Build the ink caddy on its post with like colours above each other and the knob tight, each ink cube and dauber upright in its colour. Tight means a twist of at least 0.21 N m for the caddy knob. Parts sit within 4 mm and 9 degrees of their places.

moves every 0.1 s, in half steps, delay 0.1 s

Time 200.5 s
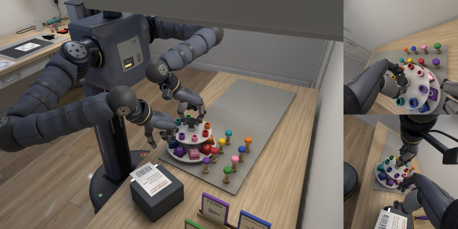C535 R485633402500600500584500554032t515523624i524570625m507571625r490540566l479539559e391605383 L511637432500600500400500490024t515474624i525435626m506435625r491460559l479460554e534581493

L500498500500538500500
L500498498500548500500r499499499l500499498
L498496498500554500500
L498496500498556500500e529482536
L498498500498558500500r500499499
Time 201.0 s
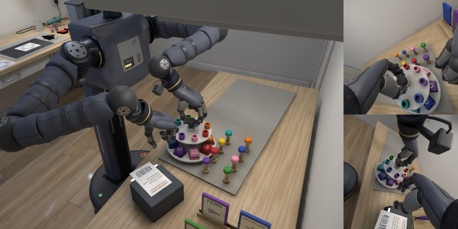C535 R486633403500600500584500554032t515523624i524570625m507571625r490540566l479539559e391605383 L511637432500600500405500531024t514474624i524435626m506435625r490458557l478459551e540578500

L498498500500558500500
L498498500500558500500
L498498500500556502500
L498498500500556502500e527498545
L498496500500558500500e525498546
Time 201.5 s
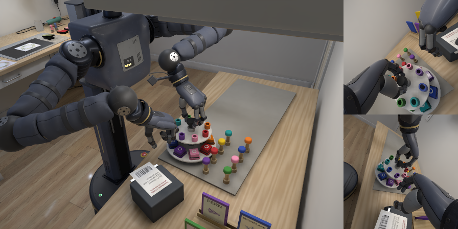C535 R486633402500600500584500554032t515523624i524570625m507571625r490540566l479539559e390605383 L511637432500600500433500575024t514474624i524435626m506435625r490458556l478459551e548577512

L498496500498558500500e525502546
L500496502498558500500
L500498502500558500500
L498498500500556500500
L498498500500556502500
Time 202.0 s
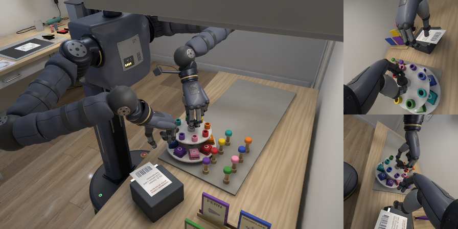C535 R485633402500600500584500554032t515523624i524570625m507571625r490540566l479539559e390604383 L511637432501600500481500598024t515474624i524434626m505435625r490458556l478459551e554579522

L498496502500558502500
L498496502500558500500
L498498502500558500500
L500496502500558500500
L500496502500558500500
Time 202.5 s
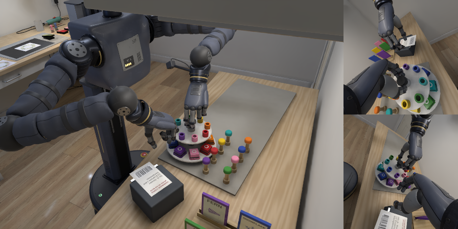C535 R485633402500600500584500554032t515523624i524570625m507571625r490540566l479539559e390604383 L511637432500600500533500594024t514473624i524434626m505435625r490458556l478459551e555583525

L500498502500558500500
L501498504500558500500
R500500502500498500500 L501498504500558500500
L500498502500558500500e487520468
L501498504500556500500e484514465
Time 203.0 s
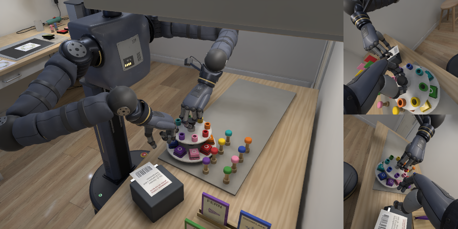C535 R485633402500600500584500554032t515523624i524570625m507571625r490540566l479539559e391605383 L511637431500600500576500565024t515473624i524434626m505435625r490458556l478459551e553591520

Re500502500 L501498504500552500500e484510465
L501498504500544500500
L500498502500536498500
L500498502500524498500
R498498502 L498498502500514498500t503480494i497513496m501510496
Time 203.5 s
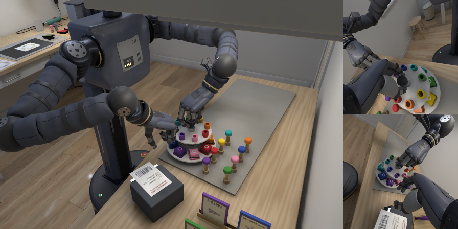C535 R486633402500600500584500554032t515523624i524570625m507571625r490540566l479539559e391605383 L511637431500600500596501529024t515473624i524434626m505435625r490458556l478459551e549593512

hold
L500498502502502500500
hold
hold
Lt502484496i499510497m500507497
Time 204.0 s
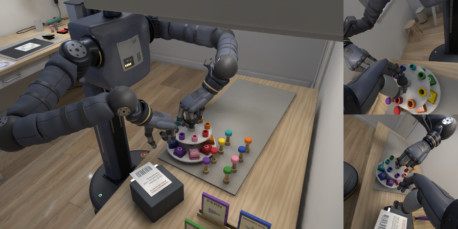C535 R485633402500600500584500554032t515523624i524570625m507571625r490540566l479539559e391605383 L511637431499600500597500525024t515473624i524434626m506435625r490458556l478459551e549594511

Lt501495499i500503499m500503499
Lt500501500i500499500m500499500
Lt500502500i499498500m500498500
Lt500503500i499497500m500497500
Lt500504500i500496500m500496500
Lt500506500i500493500m500492500r500500503l500500503
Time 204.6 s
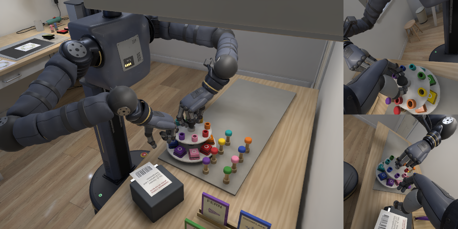C535 R485633403500600500584500554032t515523624i524570625m507571625r490540566l479539559e391605383 L511637432500600500597500525030t515477624i523431626m506431626r490458556l478459551e549593511

Lt500504500i500495500m500494500r500501504l500501503
Lr500502507l501502506
Lr500501504l500501504
Lm500501500r500500503l500500503
Lr500500502l500500502
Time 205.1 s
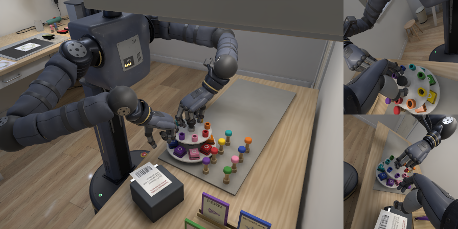C535 R485633403500600500584500554032t515523624i524570625m507571625r490540566l479539559e391605383 L511637432500600500597500525041t514481624i523425626m506425626r490459563l478460557e549593511

L500502500r500500502
L500502500500494500500r500500502
L500502500500486500500r500500502l500500501
L500500500500472500500r500501501
L500498502500458500500
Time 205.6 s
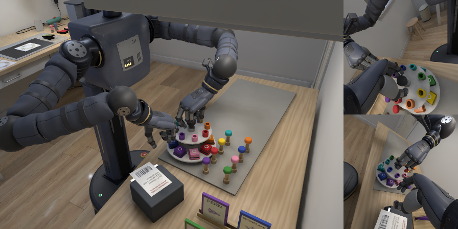C535 R485633402500600500584500554032t515523624i524570625m507571625r490540566l479539559e390605383 L511637431500600500593500536041t514481624i523425626m506426626r490459566l478460559e550593514

L502498502500442500500e523480546
L500498502500430500500e523466548
L498498502498422500500
L498498502498418500500
L498498502500420500500
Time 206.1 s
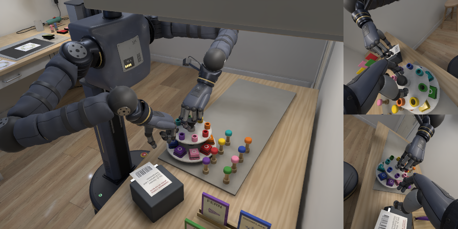C535 R485633402500600500584500554032t515523624i524570625m507571625r490540566l479539559e391605383 L511637432500600500553500585041t515481624i523425626m506426626r490460566l478460559e555585525

L498500500500422500500e499460506
L500500500500422500500e497476495
L500500500500420500500
L500500500500416500500
L500500498500412500500
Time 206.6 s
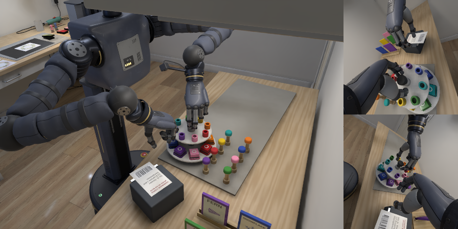C535 R485633403500600500584500554032t515523624i524570625m507571625r490540566l479539559e390605383 L511637432500600500484500599041t515481624i523425626m506426626r490460566l478460559e554578522

L499500496500410500500e470488439
L499500496500408500500e462488431
L502500498500408498500e456494426
L500498500502408498500e452498425
L498498500502410500500e451504429
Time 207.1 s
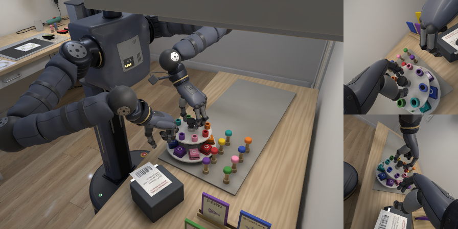C535 R485633402500600500584500554032t515523624i524570625m507571625r490540566l479539559e391605383 L511637432500600499416500554041t515481624i523425626m506426626r490460566l478460559e544576505

L496498501502416500500e453512437
L498500500502424500500e457516448
L498502502502436500500e464516461
L498500502502450502500e473512471
L500498502502468500500
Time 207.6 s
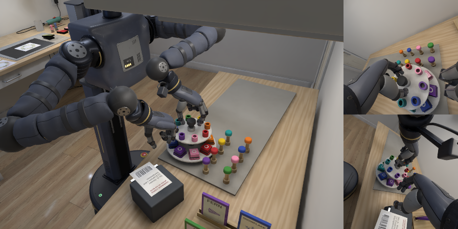C535 R485633402500600500584500554032t515523624i524570625m507571625r490540566l479539559e391605383 L511637432500600500400500494041t515481624i523425626m506426626r490460566l478460559e534579493

L500500502500482500500
L500502502500492500500
hold
hold
L500500500t500495500i500506500m500506500
hold
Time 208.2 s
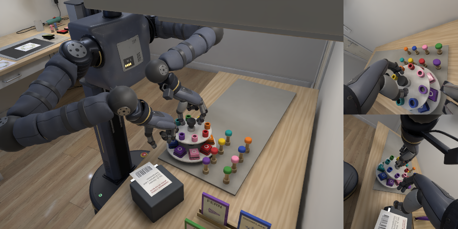C535 R485633402500600500584500554032t515523624i524570625m507571625r490540566l479539559e391605383 L511637432500600500401500485040t515481624i523425626m506426626r490460566l478460559e533580492

Lt500495500i500506500m500506500
Lt500495500i500506500m500506500
Li500506500m500506500
Lt500499499i500502499m500502499
Lt501492498i500505498m500504498r500500499
Lt502484495i499508497m500507496r500500497l501500498
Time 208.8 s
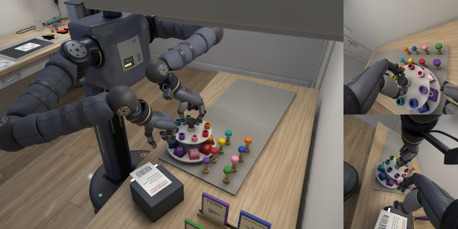C535 R485633402500600500584500554032t515523624i524570625m507571625r490540566l479539559e391605383 L511637432500600500401500485026t515475624i524434625m506434626r490460565l478460559e533580492

Lt502479494i499510497m500510496
Lr500500497l501500497
Lt502481495i498510497r500500497
Ll500500498
Lr500500497l500500498
hold
Lr500499497l500499498
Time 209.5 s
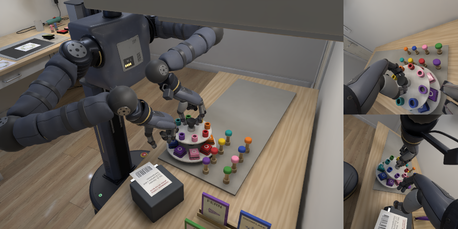C535 R485633402500600500584500554032t515523624i524570625m507571625r490540566l479539559e391605383 L511637432500600500401500485025t515474624i524434625m507435625r490460559l479460554e533580492

L500500500500504500500
L500500500500512500500l500499498
L500500500500522500500
L500498500500530500500r500499499l500499498
L500498500500540500500
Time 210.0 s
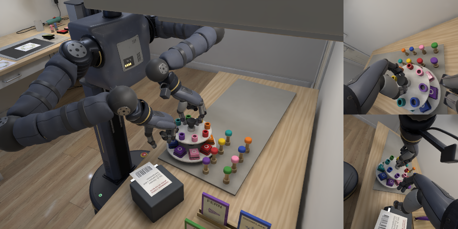C535 R485633403500600500584500554032t515523624i524570625m507571625r490540566l479539559e391605383 L511637432500600500400500500025t515474624i523434625m507435625r490459557l478459552e535579494

L500498500500550500500
L500498500500554500500t501481495r499499499
L500498500500556500500e529486538
L498498500498558500500e530486540
L498500500498558500500e530492542
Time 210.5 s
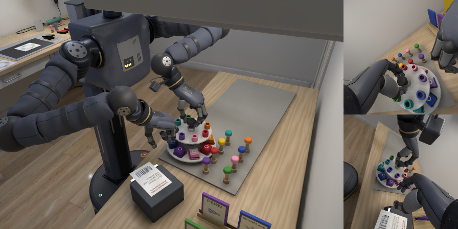C535 R485633402500600500584500554032t515523624i524570625m507571625r490540566l479539559e391605383 L511637432500600500412500547024t515474624i523434625m507435625r490458556l478458551e542576503

L498500500500558500500
L498500500500558500500
L500500500500556502500
L500500500500556502500
L500500500500558500500e522502544
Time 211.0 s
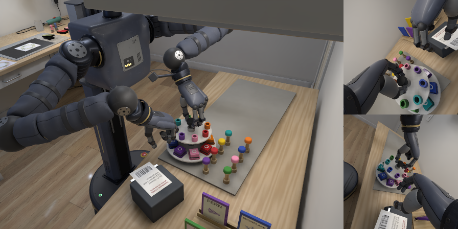C535 R485633403500600500584500554032t515523624i524570625m507571625r490540566l479539559e391605383 L511637432500600500448500585024t515474624i523434625m507435625r490458556l478458551e550577514

L500500502500558500500e520500543
L500500502500558500500e520504541
L500500500498558502500e516508533
L500500502498556502500
L500500502500556500500
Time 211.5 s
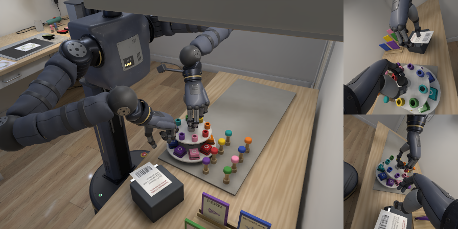C535 R485633403500600500584500554032t515523624i524570625m507571625r490540566l479539559e390604383 L511637432500600500499500600024t515474624i523434625m507435625r490458556l478458551e554578524

L500500500500558500500
L500500500500558500500
L500498502500558500500
L500498502500558500500
L500498502500558500500
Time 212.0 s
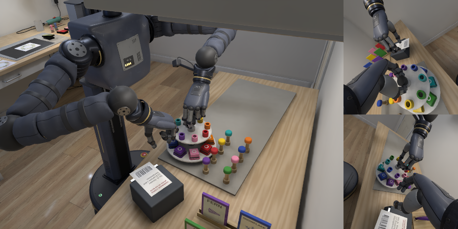C535 R485633402500600500584500554032t515523624i524570625m507571625r490540566l479539559e390604383 L511637431500600500549500587024t515474624i523434625m507435625r490458556l478458551e555584525

L500498502500558500500
L500498502500558500500
L500498502500558498500
L500500502500556498500
L500498502500550500500
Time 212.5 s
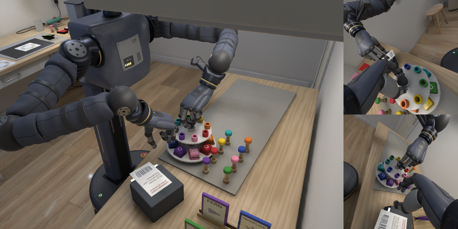C535 R485633402500600500584500554032t515523624i524570625m507571625r490540566l479539559e390604383 L511637431500600500586500551024t515473624i523434625m507434625r490458556l478458551e552592517

L503498503500542500500
L500498502500534500500e486498475
Re500502500 L500498502500522500500
L502500502500512500500
hold
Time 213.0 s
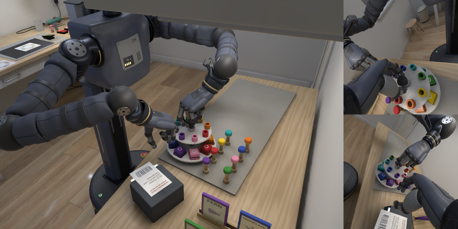C535 R485633402500600500584500554032t515523624i524570625m507571625r490540566l479539559e390605383 L511637431499600500597501526024t515473624i523434625m507434625r490458556l478458551e549594511

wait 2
Lt500488497i499507499m499507498r500499500
Lt500497500i500502500m500502500r500499500
Lt500501500i500499500m500499500r500501500
Lt500502500i500498500m501498500r500501500
Lt500503499i500497499m500497499
Lt500505500i500495500m500494500r500500501l500500501
Lt500505500i500494499m500493499r500500503l500502504
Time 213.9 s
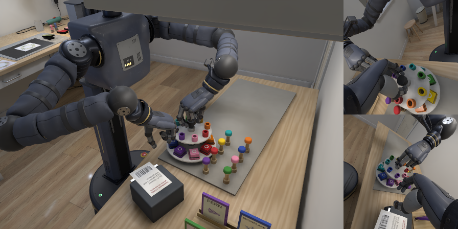C535 R485633402500600500584500554032t515523624i524570625m507571625r490540566l479539559e390605383 L511637432500600500597500526033t515477624i524429625m507430625r490458556l478458551e549593511

Li500496500r500501504l500501503
Lm500498500r500501507l501502505
Ll500500503
Lm500501500r500500504l500500503
L498500500r500500502l500500502
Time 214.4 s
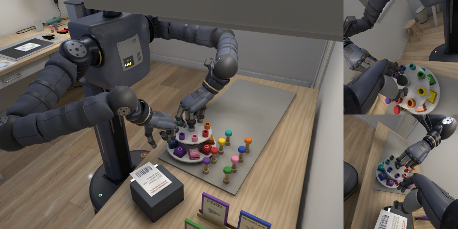C535 R485633403500600500584500554032t515523624i524570625m507571625r490540566l479539559e390605383 L511637432500600500597500526040t515480624i524425625m507425625r490459564l478460557e549593511

Lr500500502
L498500500500494500500
L500500502500482500500l501500501
L500500502500468500500e515492527
Re500502500 L500500502500454500500e518484535
L500500500500440500500l500501501e523478546
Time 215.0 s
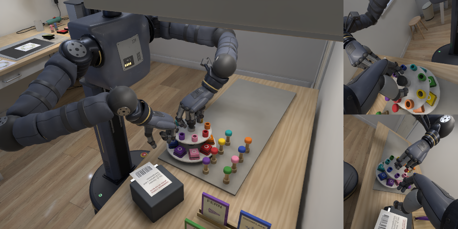C535 R485633402500600500584500554032t515523624i524570625m507571625r490540566l479539559e390604383 L511637432500600500591500542040t515481624i524425625m507425625r490459566l479460559e552592516

Re502504500 L500500500500428500500
L500496500500422500500
L500496502498420500500
L498500502498420500500
L498498500500422500500e499474504
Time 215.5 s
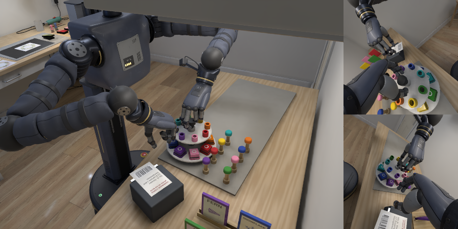C535 R485633403500600500584500554032t515523624i524570625m507571625r490540566l479539559e390605383 L511637432500600500545500589040t515481624i524425625m507425625r490459566l479461560e555580525

L498500498500420500500e498518492
L500500498500414500500e495530479
L500500500500410500500e487510462
L500498500500408500500e477494446
L498500498500408500500e468492433
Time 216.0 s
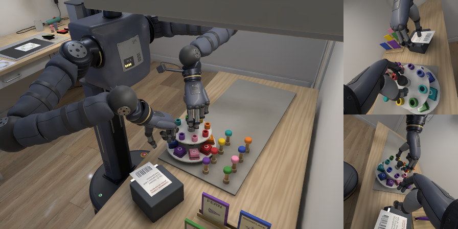C535 R486633403500600500584500554032t515523624i524570625m507571625r490540566l479539559e391605383 L511637432500600500470500595040t515481624i524425625m507425625r490459566l479461560e552582518

L500500498502408500500e461494427
L500502500502408500500e454490424
L500502502502408500500e450490427
L502498502502410498500e449496432
L500498502502416500500e451510439
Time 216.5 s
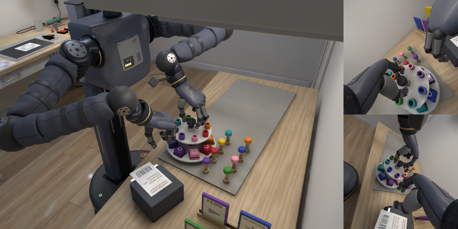C535 R485633402500600500584500554032t515523624i524570625m507571625r490540566l479539559e391605383 L511637432499600499409500542040t515481624i524425625m507425625r490459566l479461560e541580501

L500500500502428500500e458512452
L500502500502442500500e467508464
L500500502502458500500e473494473
L498500502502474500500e482488484
L498500500502486500500e490490492
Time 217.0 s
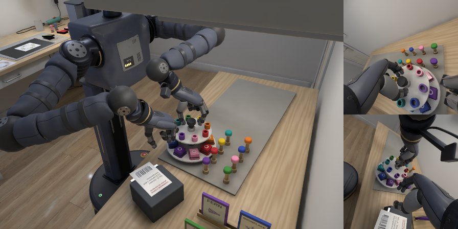C535 R485633402500600500584500554032t515523624i524570625m507571625r490540566l479539559e391605383 L511637432500600500401500489040t515481624i524425625m507425625r490459566l479461560e533581492

hold
hold
hold
L500500502
Lt500496500i500505500m500505500
hold
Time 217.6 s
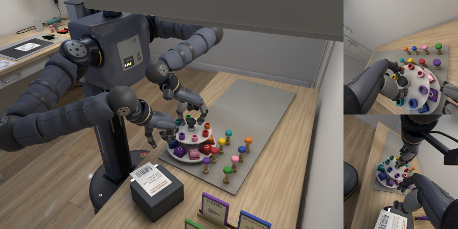C535 R485633403500600500584500554032t515523624i524570625m507571625r490540566l479539559e391605383 L511637432500600500401500485040t515480624i524425625m507425625r490459566l479461560e533580492

Lt500496500i500505500m500505500
Lt500496500i500505500m500505500
Li500505500m500505500
Lt500502500i500505500m500505500
Lt500502500i500502500m500505500
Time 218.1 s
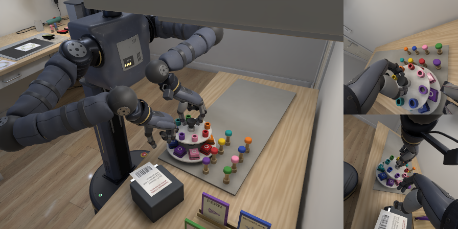C535 R485633402500600500584500554032t515523624i524570625m507571625r490540566l479539559e390605383 L511637432500600500401500485028t515476624i524433625m507434625r490459566l479461560e533580492

Lt501494499m499502499r500500499
Lt501485497i499505498m499504497r500500497l500499498
Lt501481496i499508498m499506497l501500497
Lt501486497i499506498m500506498r500500497l501499497
Li499507498m500507498r500500497l501499497
